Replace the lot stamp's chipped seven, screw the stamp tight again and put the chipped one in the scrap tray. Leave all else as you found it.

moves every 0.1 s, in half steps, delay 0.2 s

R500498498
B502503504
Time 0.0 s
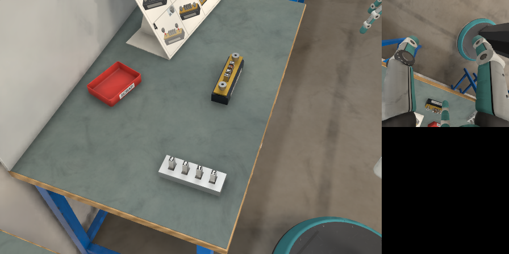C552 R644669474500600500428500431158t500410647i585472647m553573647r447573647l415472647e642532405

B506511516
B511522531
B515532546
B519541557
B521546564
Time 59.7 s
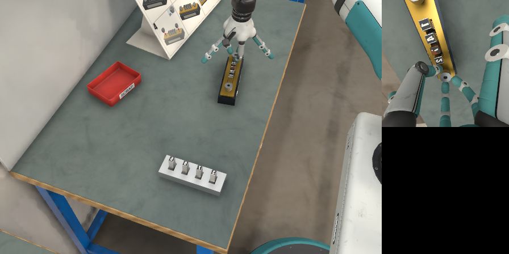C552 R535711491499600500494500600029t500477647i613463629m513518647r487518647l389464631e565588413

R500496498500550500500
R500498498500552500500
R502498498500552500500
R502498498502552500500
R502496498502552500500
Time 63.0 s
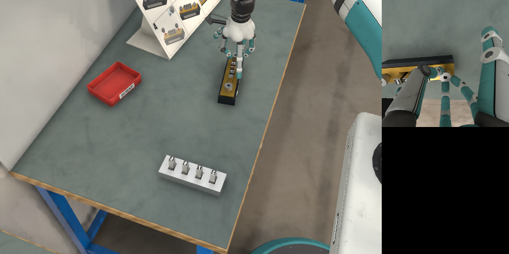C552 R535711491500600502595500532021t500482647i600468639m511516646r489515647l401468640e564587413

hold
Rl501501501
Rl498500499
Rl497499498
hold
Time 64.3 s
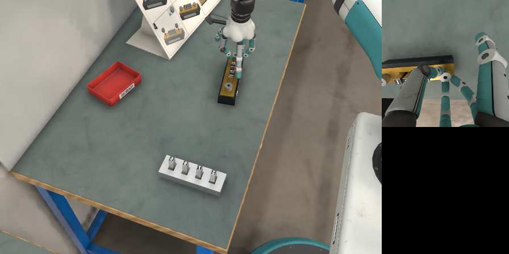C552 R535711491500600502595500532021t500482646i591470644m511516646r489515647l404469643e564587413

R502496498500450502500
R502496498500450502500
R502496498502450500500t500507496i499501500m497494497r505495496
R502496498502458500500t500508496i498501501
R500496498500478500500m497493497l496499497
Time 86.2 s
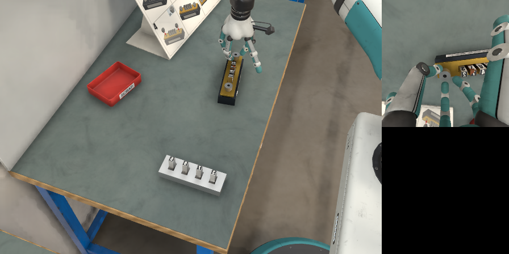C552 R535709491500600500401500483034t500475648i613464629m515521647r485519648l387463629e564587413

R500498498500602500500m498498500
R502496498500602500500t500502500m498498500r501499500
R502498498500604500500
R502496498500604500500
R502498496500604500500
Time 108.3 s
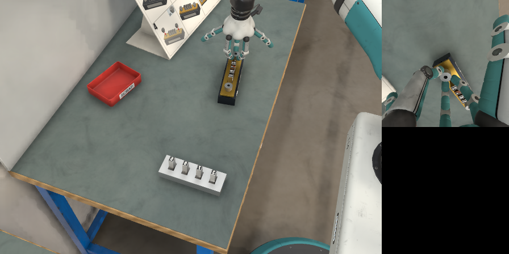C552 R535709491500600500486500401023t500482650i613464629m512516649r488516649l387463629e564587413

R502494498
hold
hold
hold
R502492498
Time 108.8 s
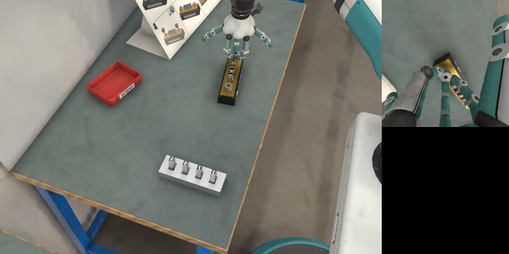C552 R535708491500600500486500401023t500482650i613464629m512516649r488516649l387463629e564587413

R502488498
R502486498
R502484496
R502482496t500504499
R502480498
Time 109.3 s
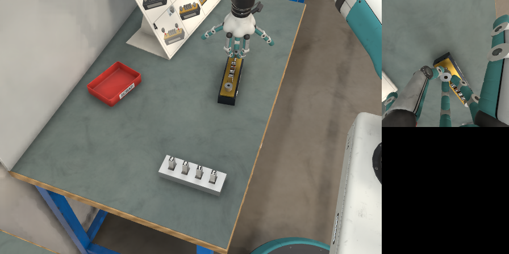C552 R535707491500600500486500401023t500482650i613464629m512516649r488516649l387463629e564586413

R506484497500508500500
R510490495500518498500
R513494493500528498500
R515494490500532500500
R517494490500534500500
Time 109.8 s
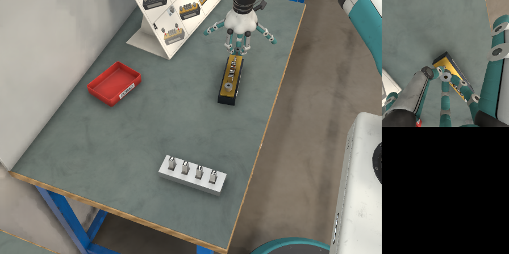C552 R537703491500600500476500403022t500482650i613464629m512516649r488516649l387463629e565583412

R519494492500536500500
R519496492500534500500
R517496492502534500500
R517496490500534500500
R519496490500534500500
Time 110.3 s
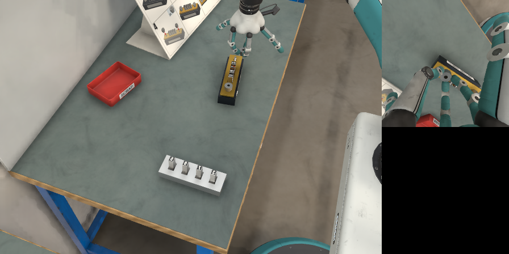C552 R541703489500600499446500416022t500482650i613464629m512516649r488516649l387463629e567580412

R519498490500534500500
R521500490500534500500
R523504490500534500500
R523504490500534500500
R521504488500536500500
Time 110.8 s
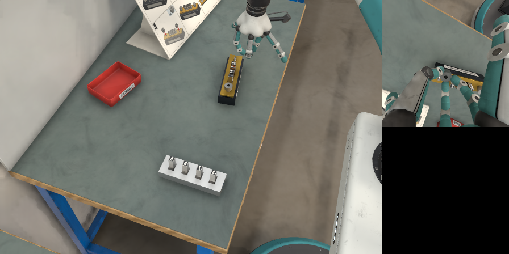C552 R547703487500600499421500438022t500482650i613464629m512516649r488516649l387463629e570577411

R521504488500536500500
R523502490500534498500
R523502492500534498500
R523502490500534500500
R525504489500534500500
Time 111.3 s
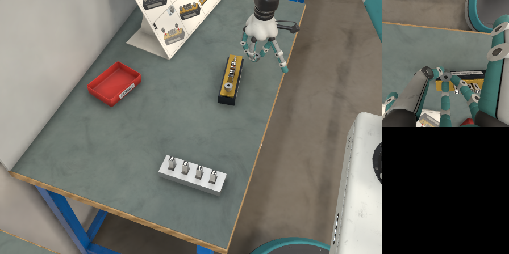C552 R552705485501600499405500468022t500482650i613464629m512516649r488516649l387463629e572575411

R525504489500534500500
R523506490500534500500
R517514490502534500500
R513524493500534500500
R509530493500534500500
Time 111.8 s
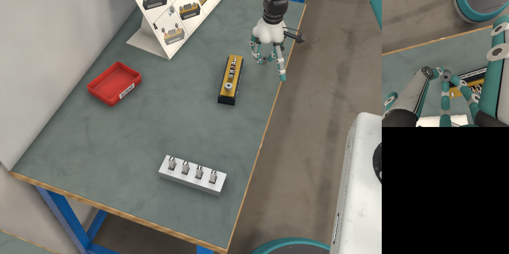C552 R559707482500600499400500501022t500482650i613464629m512516649r488516649l387463629e575574411

R509530493500534500500
R507532493500528500500
R506532495502522500500
R504526498502514500500
R502516498500506500500
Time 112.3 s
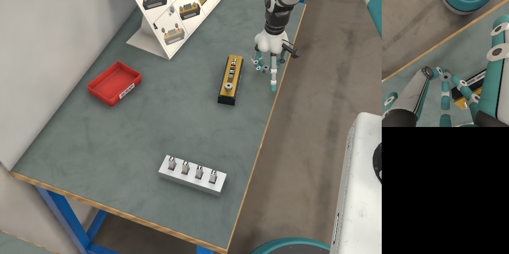C552 R561716481500600499405500530022t500483650i613464629m512516649r488516649l387463629e576578414

R500506500
hold
R502498496
hold
hold
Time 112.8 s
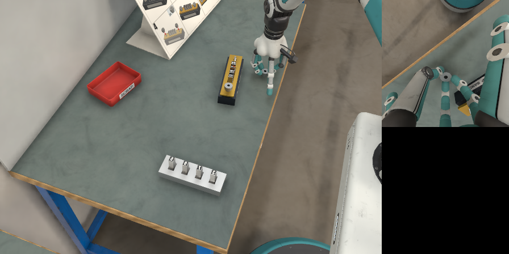C552 R561720481500600499406501535022t500483650i613464629m512516649r488516649l387463629e576582415

R502500498
R500502498
R500504498
R502502498
R502500498
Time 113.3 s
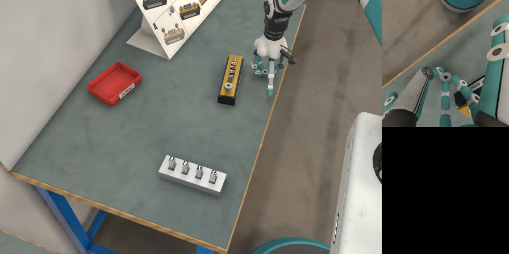C552 R561721481500600499406501534022t500483650i613464629m512516649r488516649l387463629e576582415

R502500498
hold
R502500500
R502500500
R502500498
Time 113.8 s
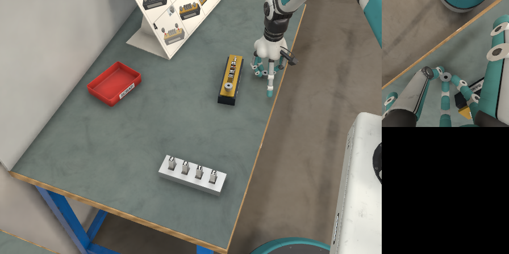C552 R561722481500600499406501534022t500483650i613464629m512516649r488516649l387463629e576583415

R500500496
R500500498
R502500498
hold
R502498498
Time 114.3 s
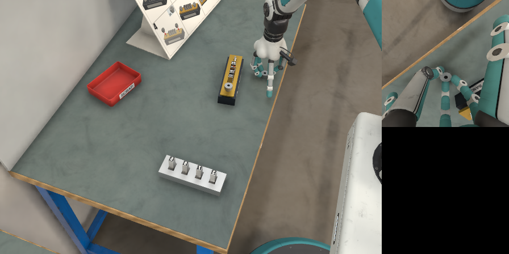C552 R561722481500600499406501534022t500483650i613464629m512516649r488516649l387463629e576584415

hold
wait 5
Rt500501500m499499500r501499500
Rt500499500m500501500r500501500
hold
Rm501501500r499501500
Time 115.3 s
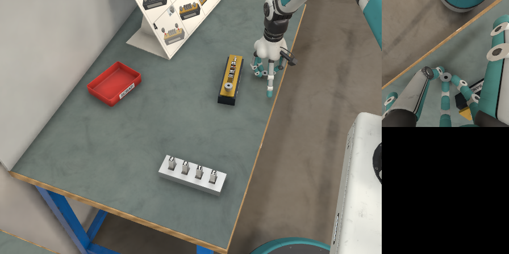C552 R561722481500600499406501534023t500483650i613464629m512516649r488517649l387463629e576584415

Rt500499500
Rt500498500m501501500r499501500
Rt500495499m503504499r497504499
Rt500493498m503505499r496505499
Rt500492497m504506498r495506498
Rt500495498m502503499r497503499
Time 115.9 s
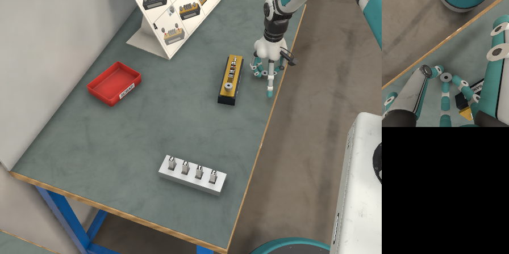C552 R561722481500600499406501534030t500479650i613464629m514519649r487519648l387463629e576584415

Rt500498499m500501499r499501499
Rt500501500m499499500r501498500
R502492496
R500484496
R500476498
R502466500t500500499m500499499
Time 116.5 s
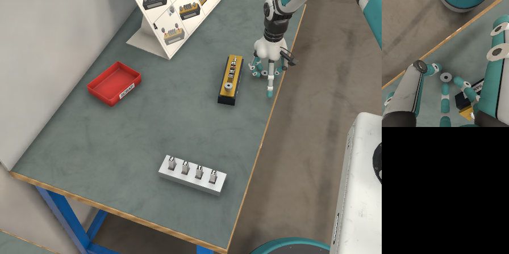C552 R561722481500600499406501534038t500474647i613464629m516522647r484522647l387463629e576583415

R502472498500502500500
R502486498
hold
hold
R500496496
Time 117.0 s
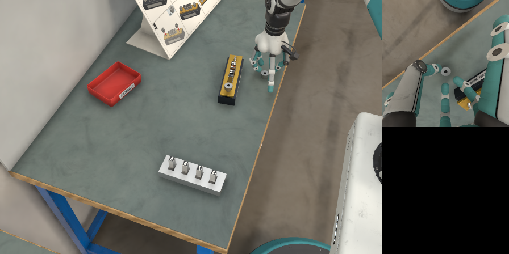C552 R561716481500600499406501535036t500474646i613464629m515521646r484521647l387463629e576579414

R495482492
R491468487502502502500
R484458482502506502500
R477456476502508500500
R467464469500508500500
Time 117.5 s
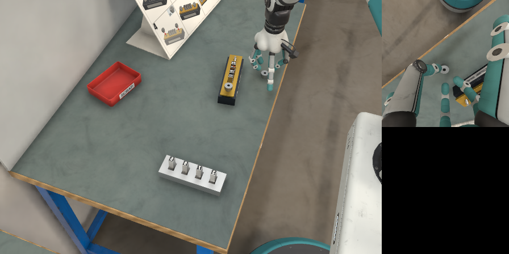C552 R560713480500600500407500536036t500474646i613464629m515521646r484521647l387463629e576576412

R458476462500510500500
R455482458500510500500
R455484458500510500500
R453486459498510500500
R453490459498510500500
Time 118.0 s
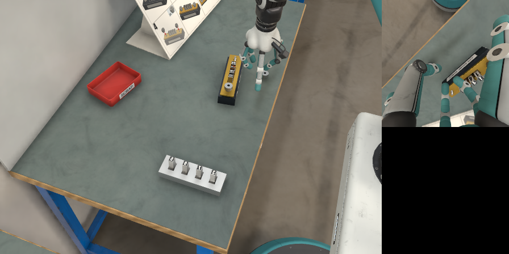C552 R550705472500600501410500544036t500474646i613464629m515521646r484521647l387463629e571566406

R452494463500510500500
R450498465500510502500
R450500465500510502500
R452504465500508500500
R461520472500506500500
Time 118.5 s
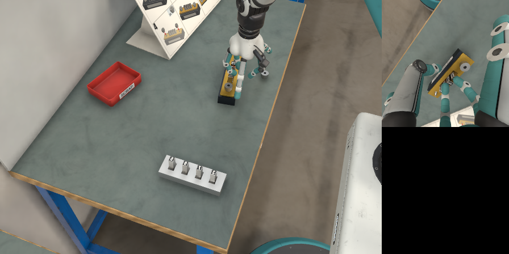C552 R537703462500600501415500553036t500474646i613464629m516521646r484521647l387463629e563562401

R474536481
R489536489
R498526496
hold
hold
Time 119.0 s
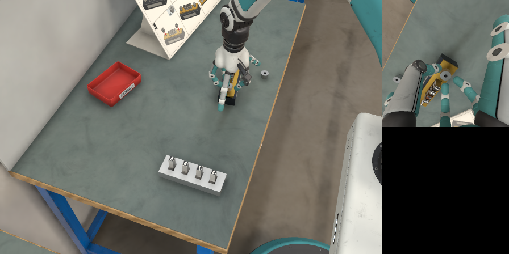C552 R527710455500600501418500557036t500474646i613464629m516521646r484521647l387463629e557566401

R502498498
hold
hold
hold
Rt500515500m494492500r506492500
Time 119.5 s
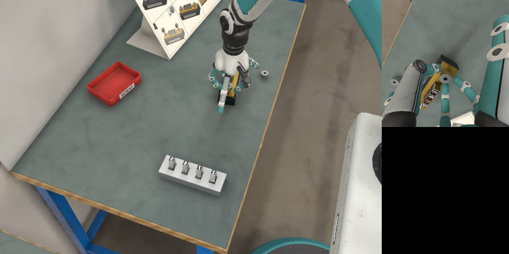C552 R527712456500600501417500556036t500474646i613464629m516521646r484521647l387463629e557567401

Rt500518499m493492500r507490499
Rt500519497m493491499r508490498
Rt500524490m492489496r509488495
Rt500527485m491487494r510486493
Rt500528484m490487493
Rt500526484m490486492r510485491
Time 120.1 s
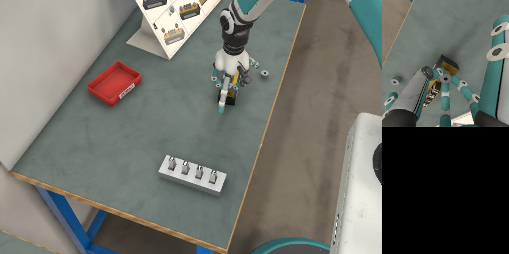C552 R528712455500600501417500556020t500486648i613464629m512516648r488517649l387463629e557567401

hold
Rr511484491
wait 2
R498500500500496500500
R498500500500490500500
R498500500500488500500
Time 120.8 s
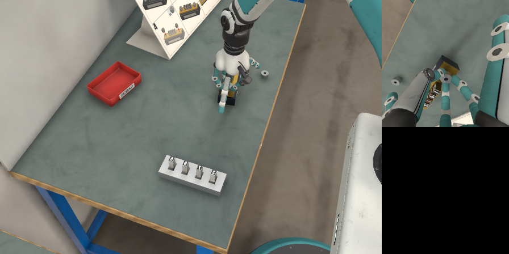C552 R528711455500600500417500556020t500488649i613464629m511516649r488518649l387463629e557567401

R498500500500488502500
R498500500500488502500
R498498502502488500500
R496500502502488500500
R496500500500488500500
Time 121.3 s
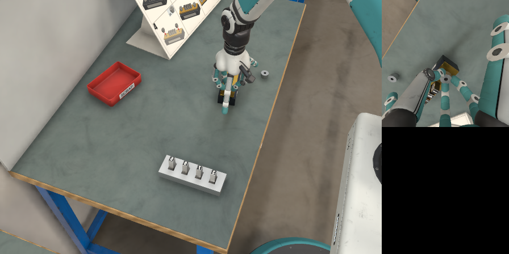C552 R528711455499600500412499548020t500488649i613464629m510517649r487517649l387463629e557567401

R498500500500488500500
R498500502500488500500
R498500500500488500500
R498500500500488502500
R496498500500488502500
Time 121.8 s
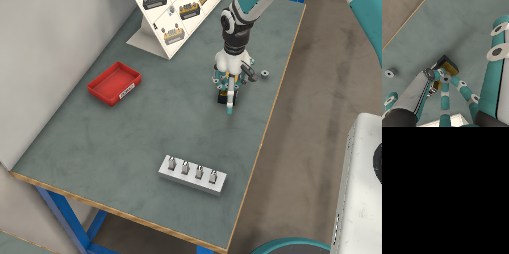C552 R528711455500600500408500538020t500488649i613464629m510517649r487517649l387463629e557567401

R496498500502488500500
R496500500502488500500
R496500500500488500500
R496498500500488500500
R496500500500488500500
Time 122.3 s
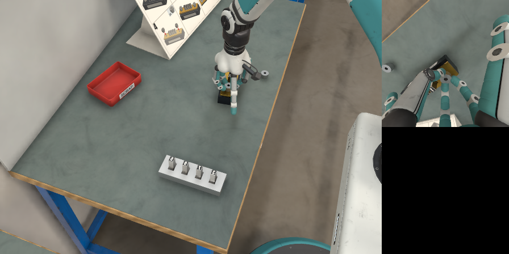C552 R528711455500600500404500528020t500488649i613464629m510517649r487517649l387463629e557567401

R496500500500488502500
R498498500500488502500
R498498500502488500500
R496500498502488500500
R496500498500488500500
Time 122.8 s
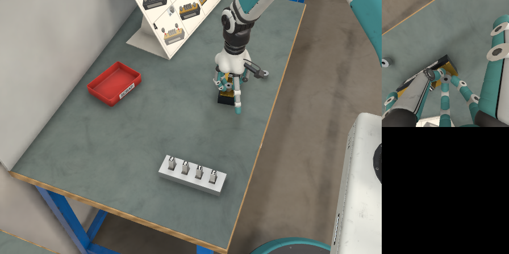C552 R528711455499600500402499517020t500488649i613464629m510517649r487517649l387463629e557567401

R496500498500488500500
hold
hold
Rt500520488m493489494r510488493
Rt500507497m498496498r503496498
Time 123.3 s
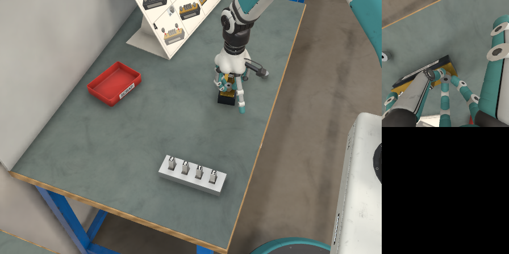C552 R528711456500600500400500508020t500487649i613464629m510517649r487517649l387463629e557567401

Rt500499500m500501500r500501500
Rr500501500
R498500498t500500499m501501500r500501500
Rt500501499m501501500r500501500
Rt500499499m502503500r498503500
Rt500494498m504504499r498504499
Rt500490497m505505499r497505498
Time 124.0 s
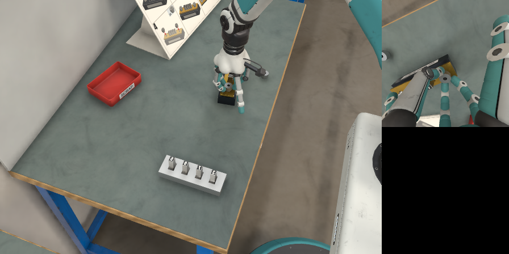C552 R528711455500600500400500508024t500484649i613464629m511518649r486518650l387463629e557567401

Rt500490496m503502499r499502498
Rt500496498m501500499r501500498
Rt500501500m499498499r502498499
Rm499498499
hold
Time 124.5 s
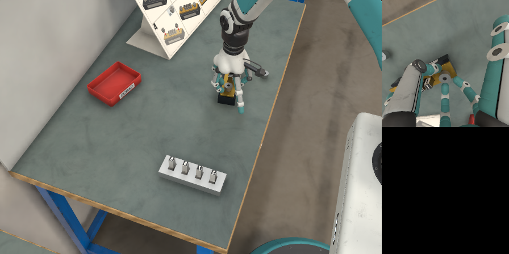C552 R527712455500600500400500508037t500473645i613464629m515522647r484521647l387463629e557567401

R502498498500506500500r501499500
R502494498500542500500m500499500
R502490498500580500500
R500488498500598500500
R500490500500600500500
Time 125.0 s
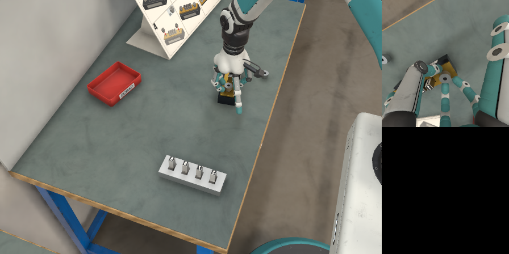C552 R528711455500600500402500521032t500476646i613464629m514520647r486520647l387463629e557567401

R500494500500600500500
R502496498500600500500
R502498496500600500500
R502498498502600500500
R502498498502600500500
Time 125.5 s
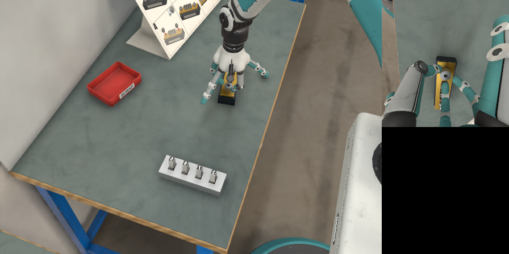C552 R527709456500600500460500592032t500476646i613464629m514519647r486519647l387463629e557566401

R502498498500600502500
R502498498500600502500
R502498500500600500500
R502496498500600500500
R502496498500600500500
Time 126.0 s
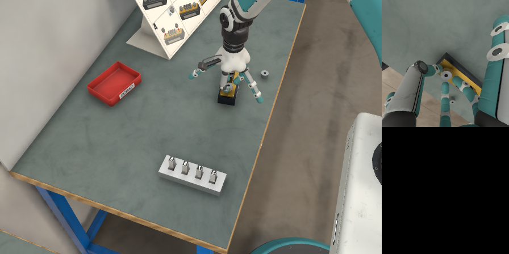C552 R527709456500600500552500585032t500476646i613464629m514519647r486519647l387463629e557566401

R502498498500600500500
R500500498500600500500
R502502498500600500500
R502504498500600500500
R502504498500600500500
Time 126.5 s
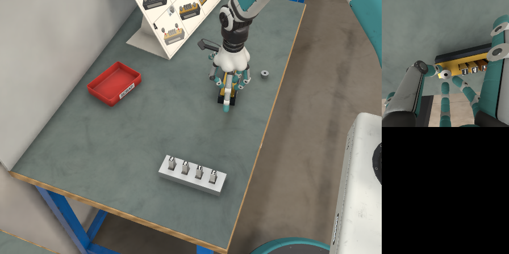C552 R527709456501600499600499506032t500476646i613464629m514519647r486519647l387463629e557566401

R500502498502594500500
R500500498502558500500
R502500498500520500500
hold
hold
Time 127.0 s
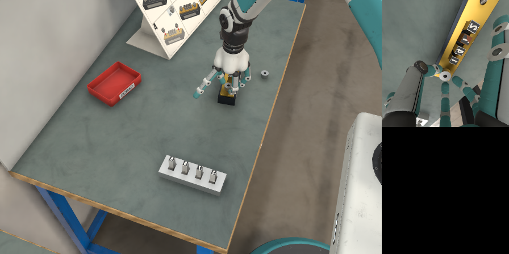C552 R527711456500600500572500431032t500476646i613464629m514519647r486519647l387463629e557567401

Rt500505501m498497500r502497500
Rt500506500
Rt500506500m498497500r502497500
Rt500507500m498497500r502497500
Rt500507499m498497500r502497500
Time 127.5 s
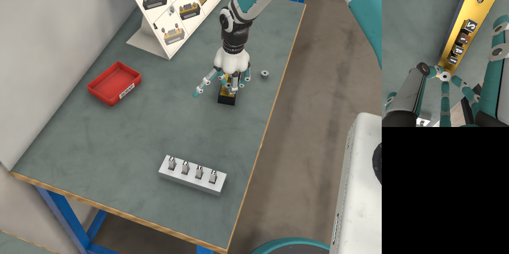C552 R527711456500600499571499430026t500479647i613464629m513517647r487517647l387463629e557567401

Rt500507499m498497500r502497500
Rt500507499m498497500r502497500
Rt500507499m497497500
Rr502497500
Rt500508499m497497500
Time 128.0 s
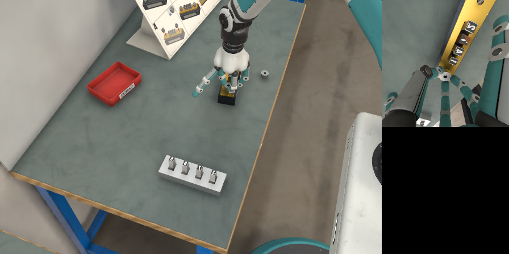C552 R527711456500600500571500430021t500482649i613464629m511515648r489515648l387463629e557567401

Rt500509497
Rt500512495m498497500r503497500
R503502494500492500500t500517491
R503502494500458500500
R503502494498420498500
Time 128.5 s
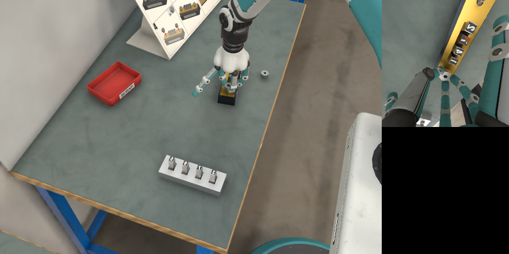C552 R527710456500600500572500431021t500483651i613464629m511516650r489516650l387463629e557567401

R505502493498402498500t500517490
R507502493500400500500
R507502493500400500500
R507502493500400500500
R508502495500400500500m497495498r503495498
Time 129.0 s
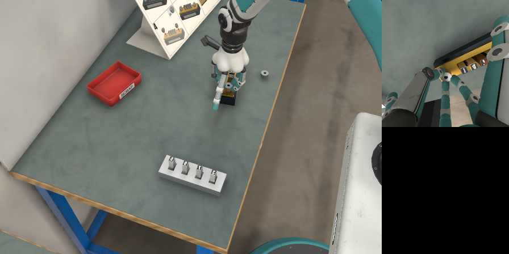C552 R527710456500600500600500501021t500485649i613464629m511516650r488517651l387463629e557567401

R508500495500400498500
R508500497500400498500
R508500499498398500500
R508500499498398500500
R506502501500400500500
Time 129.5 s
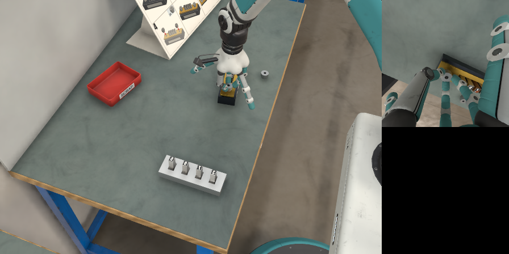C552 R527710455501600501558499582021t500486648i613464629m512517651r489517651l387463629e557567401

R504502502500400500500
R504500502500400500500
R502500502500400500500
R500500500500400500500
R500500500500400500500
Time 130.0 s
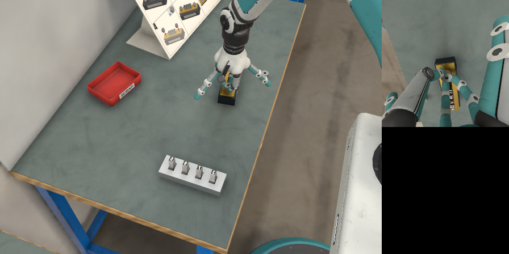C552 R528711455500600501467499594021t500487648i613464629m512518651r488517651l387463629e557566401

R500500500500400500500
R498500500500400500500t500515491
R498500500500400500500
R498498498500398500500m498494498r506495498
R498498498500398500500
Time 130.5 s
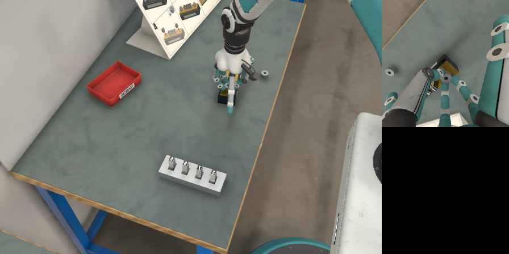C552 R528711455500600500404500529021t500487648i613464629m511518651r486517651l387463629e557567401

R498500496500400500500m499494498r507495497
R495500494500400500500
R497500494500398500500
R499500492500398500500
R499500490500400500500
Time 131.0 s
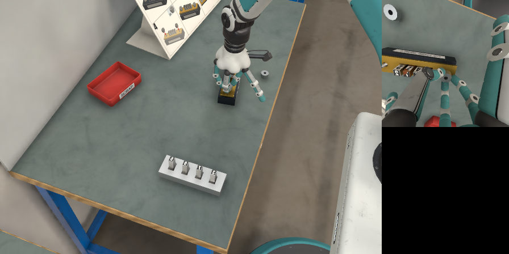C552 R528711456499600500421499439021t500486648i613464629m511517651r487516651l387463629e558567401

R499500490500400500500
R499500490500398498500
R501500488500406498500
R503500488498442500500
R503500488498480500500
